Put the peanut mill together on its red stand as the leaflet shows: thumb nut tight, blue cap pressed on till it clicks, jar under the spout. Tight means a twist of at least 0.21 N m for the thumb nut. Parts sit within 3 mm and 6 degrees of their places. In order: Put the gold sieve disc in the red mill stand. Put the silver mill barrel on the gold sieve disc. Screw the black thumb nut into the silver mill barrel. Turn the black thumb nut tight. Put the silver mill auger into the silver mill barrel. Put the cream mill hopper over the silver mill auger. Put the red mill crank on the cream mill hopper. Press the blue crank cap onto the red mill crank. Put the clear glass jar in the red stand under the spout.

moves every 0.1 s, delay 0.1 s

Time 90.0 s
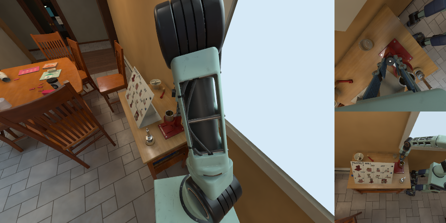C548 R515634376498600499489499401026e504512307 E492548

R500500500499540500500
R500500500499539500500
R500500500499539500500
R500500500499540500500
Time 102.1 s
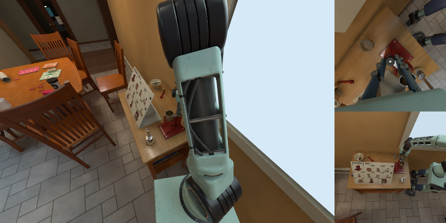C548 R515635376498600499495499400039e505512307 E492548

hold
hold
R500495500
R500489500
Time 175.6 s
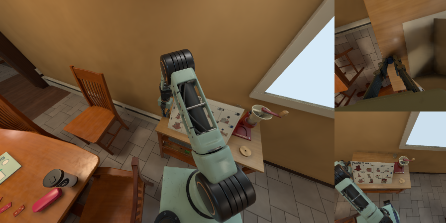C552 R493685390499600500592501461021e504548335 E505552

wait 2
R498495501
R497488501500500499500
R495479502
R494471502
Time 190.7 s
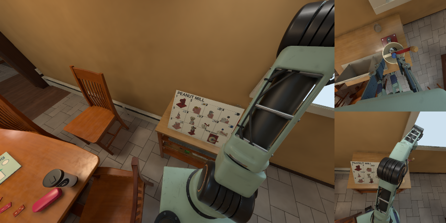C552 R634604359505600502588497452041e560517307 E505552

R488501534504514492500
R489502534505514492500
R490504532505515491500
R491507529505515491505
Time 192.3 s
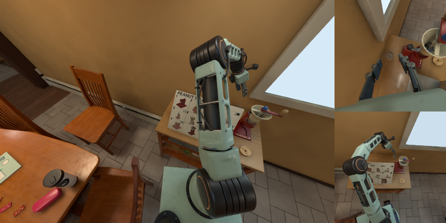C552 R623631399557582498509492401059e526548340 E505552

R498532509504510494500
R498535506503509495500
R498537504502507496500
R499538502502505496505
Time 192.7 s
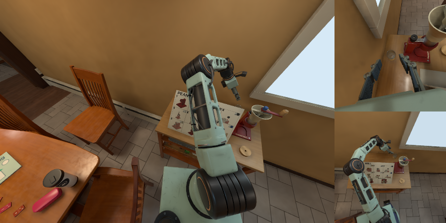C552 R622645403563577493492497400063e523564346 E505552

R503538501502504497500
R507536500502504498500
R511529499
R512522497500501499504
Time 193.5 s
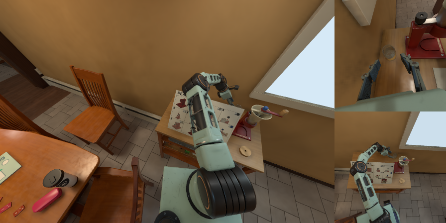C552 R627666402566574489485499401072e528580349 E505552

hold
hold
hold
hold
Re505493499
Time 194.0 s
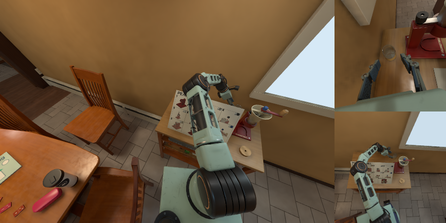C552 R627667402566574490485499401072e528580349 E505552

Re512486499
Re516483498
R501500500e517483497
Re518485497
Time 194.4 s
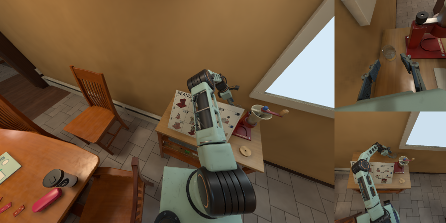C552 R627666402566574490485499401072e532575349 E505552

Re519485496
Re520487496
Re520488495
Re520490495
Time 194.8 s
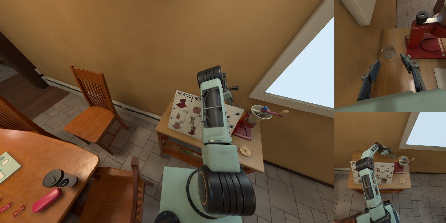C552 R627667402566574490485499401072e540569347 E505552

Re522490494
Re521492494
hold
hold
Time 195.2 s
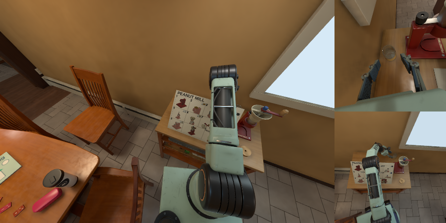C552 R627667402566574490485499401072e549565345 E505552

hold
R502503500
R505507499
R510512499
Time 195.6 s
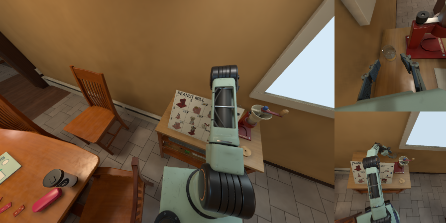C552 R628668402566574489485499401072e550566345 E505552

R514515499
R517520499501499501500
R520523499501499501497
R518521498
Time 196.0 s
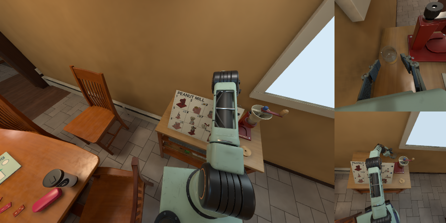C552 R635675401565575490485500401072e554571345 E505552

R514518499
R510512500
R506507500
R503503500
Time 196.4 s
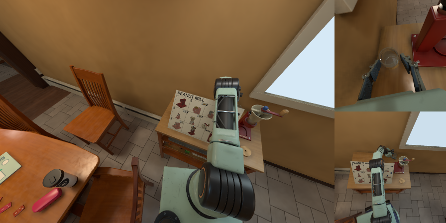C552 R640682401565575490486500401069e558579345 E505552

hold
hold
hold
R500499500500500500481
hold
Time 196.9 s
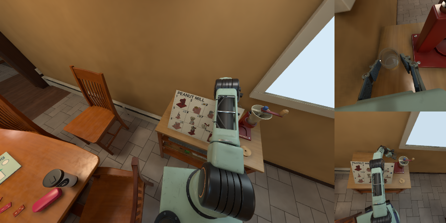C552 R641682401565575490486500401067e559580345 E505552

hold
hold
hold
hold
R500501500500500500493
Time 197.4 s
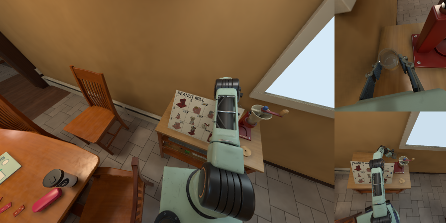C552 R641682401565575490486500401055e559580345 E505552

R500501500500500500504
hold
hold
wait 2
Re506499498
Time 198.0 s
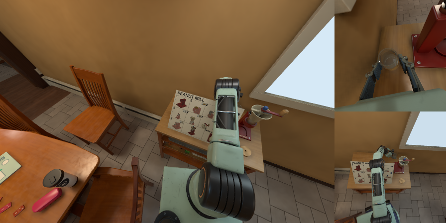C552 R641682401565575490486500401055e559580345 E505552

Re513497495
Re519497493
Re521498492
R500501500e520499492
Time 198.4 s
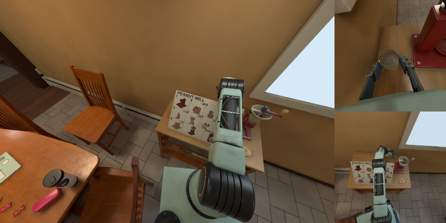C552 R641682401566575490486500401055e564579344 E505552

Re520500491
Re521502490
Re521503489
Re522506489
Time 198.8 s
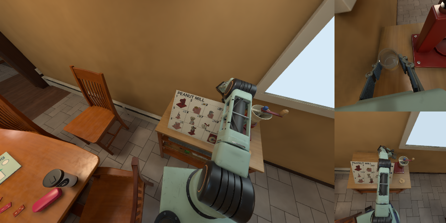C552 R641682401566575490486500401055e572579340 E505552

Re522508488
Re521510488
Re518510489
Re517513490
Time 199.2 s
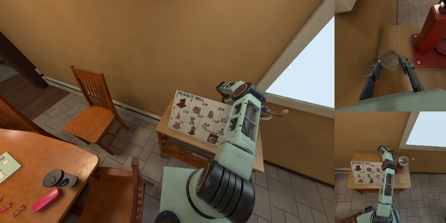C552 R640682401566575490486500401055e581582336 E505552

Re518517489
Re518517487
R501499499
R499495499e509504494
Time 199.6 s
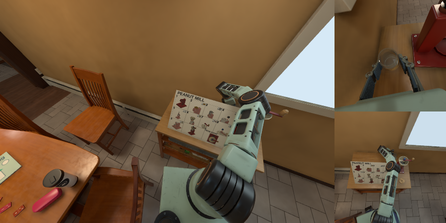C552 R640682401566575491486500401055e588588331 E505552

R497488499e507496494
R496481497e506487495
R494472497e505478495
R491467496e505474493
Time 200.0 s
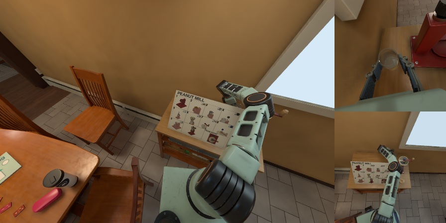C552 R639677400566575491486500401055e591586328 E505552

R489462496e504471492
R487461494500500500500e504470491
R487462493e503471490
R487462494499500500500e500472491
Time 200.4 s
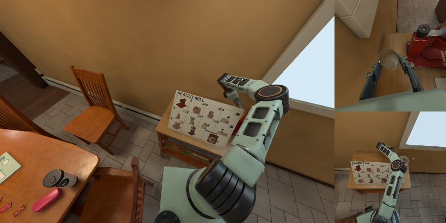C552 R635662398566575492487501401055e593574324 E505552

R487462494499499500500e499473492
R486461495e498473491
R488462493e498475490
R488462494e497476490
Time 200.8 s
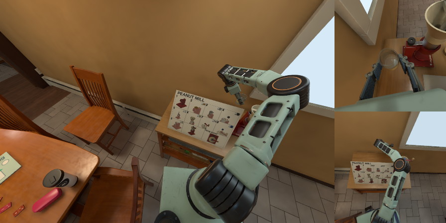C552 R629645396566575493488500401055e593561320 E505552

R488462494500499500500
R488462494
R488462493499499500500
R488463494e495480490
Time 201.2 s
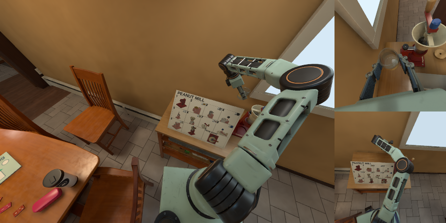C552 R623626393566575494490501401055e591547314 E505552

R488464491499499500500e497481487
R490468486500497500500
R493472479500496500500
R493475472500495500500
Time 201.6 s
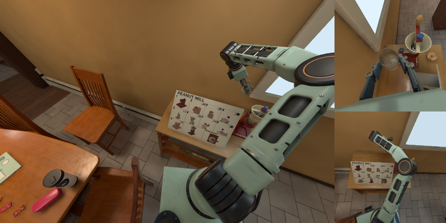C552 R619613389566575495493500400055e590540309 E505552

R494479467499493500500e502473461
R495482465499492501500e502475458
R497485464499492501500e499476455
R499489463500491500500e497477451
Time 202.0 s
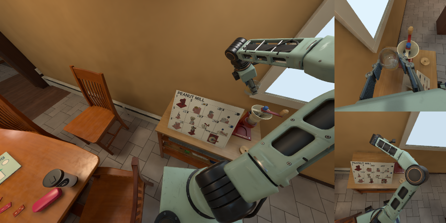C552 R616603373566575504505500400055e590525286 E505552

R500493462500490500500e496481448
R502496461499488501500e496484444
R503499460499487501500e496489441
R503500460499487500500e498496440
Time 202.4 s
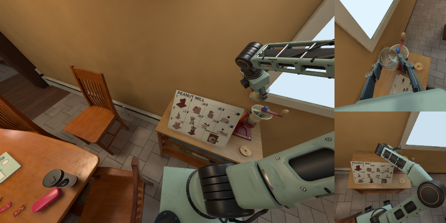C552 R616600359565575514520500402055e589519268 E505552

R503502459499487500500e506509437
R503504463500487500500e510519438
R505508468500487500500
R506514475499486500500
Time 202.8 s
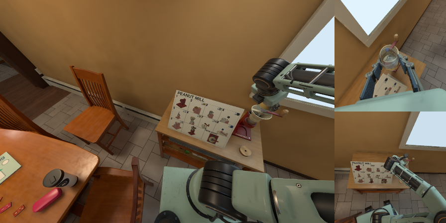C552 R617601342561575527540500408055e590522241 E505552

R506520482499485500500
R507527487500484501500
R507530489500483501500
R506529490500483500500
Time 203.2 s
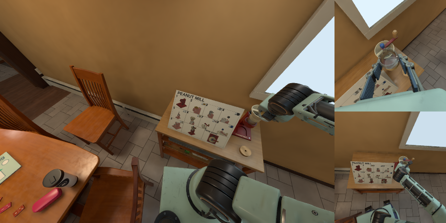C552 R620610333553575539560500420055e593534221 E505552

R506530490500483500500
R507530491500484500500
R507531492500485500500
R505533494500487500500
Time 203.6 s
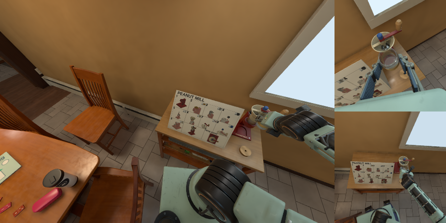C552 R623623329541575552578500438055e594547208 E505552

R504535496500490500500
R503537499500493500500
R503540501500495500500
R503540502500496500500
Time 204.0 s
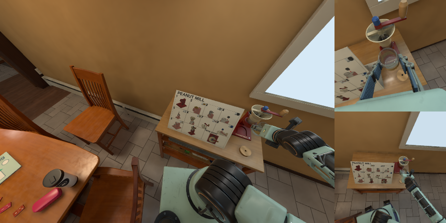C552 R625638327532575558587500451055e597559203 E505552

R502540503500496500500
R501540504499496500500
R502539505499496500500
R504539509500497500500
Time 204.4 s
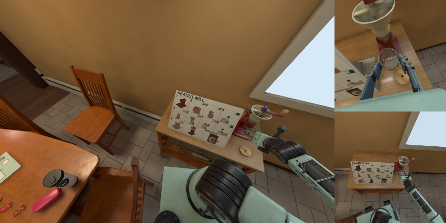C552 R626656329529575560590500457055e602574204 E505552

R504536511500498500500
R504529512
R504521510
R503515507
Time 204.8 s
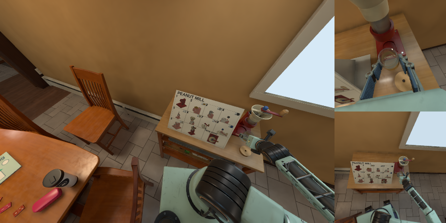C552 R627672333526575561592500460055e607588208 E505552

R503508504
R501503502
hold
hold
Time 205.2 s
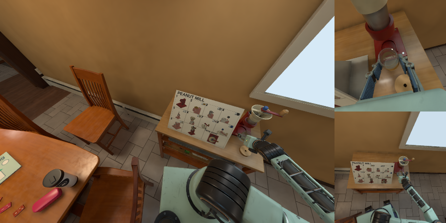C552 R629676335527575561592500460055e608593211 E505552

hold
R500500501
R501500501
R502500502
R502501503
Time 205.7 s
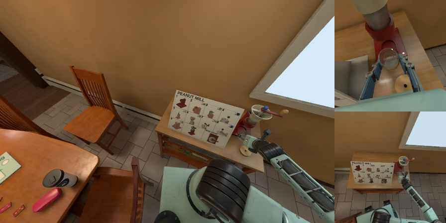C552 R629676336527575561592500460055e609593211 E505552

R502502505
R502502505
R502501504500499500500
R502501504
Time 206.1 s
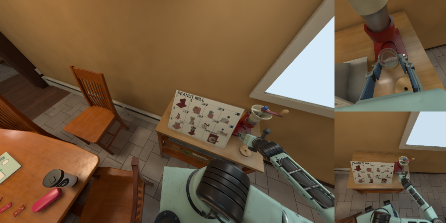C552 R630677338526575561592500460055e610594213 E505552

R503502505
R503502505
R502501505
R502500505
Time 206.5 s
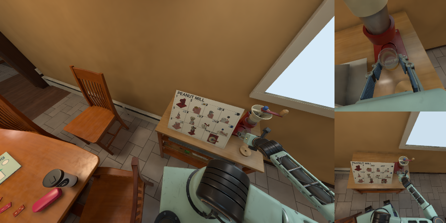C552 R631678340526575561592500461055e611594215 E505552

R502501505
R502501505
R502500505
R502499505
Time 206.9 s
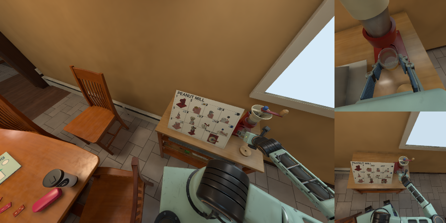C552 R632678342526575561592500461055e612594217 E505552

R502500505
R503500505
R503500505
R502499505
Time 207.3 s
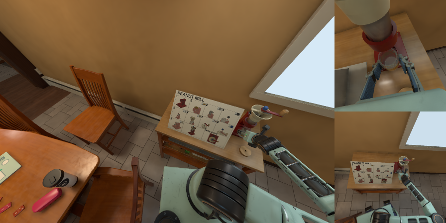C552 R633678344526575561592500461055e613595219 E505552

R502499506
R502500506
R502500505
R502500504
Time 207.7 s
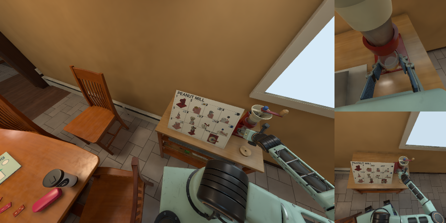C552 R634678347526575561592500461055e614595222 E505552

R502500505
R502500506
R502500505
R502499505
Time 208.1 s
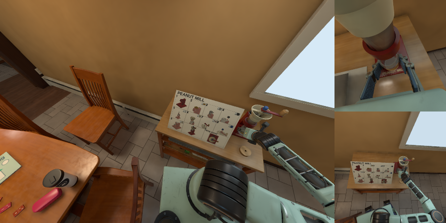C552 R635678349526575561592500461055e615595224 E505552

R502499505
R502500505
R502500505
R502499505
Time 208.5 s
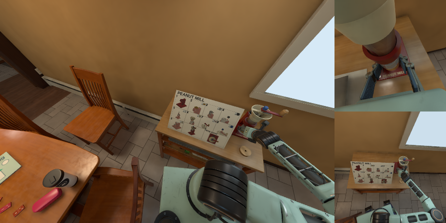C552 R636678351526575561592500461055e616595226 E505552

R502499504
R502500504
Re500504501
hold
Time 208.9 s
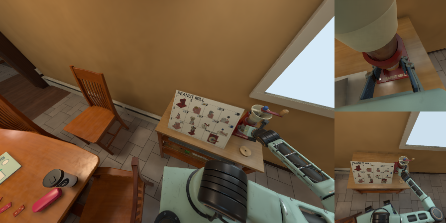C552 R637678353526575561592500461055e617595228 E505552

R500499500
hold
hold
R500500500
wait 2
R500500501
R500501501
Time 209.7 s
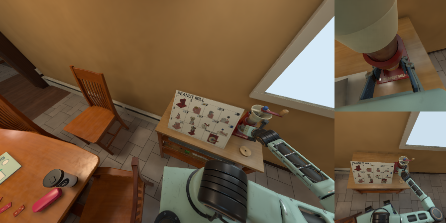C552 R637679353526575561592500461055e617596228 E505552

R501501501
R501501500
R500502500
R499502500
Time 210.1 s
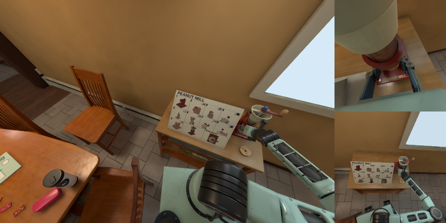C552 R637679354526575561592500461055e617596229 E505552

R499503500500500501500
R500500500
R500500500500500500500
hold
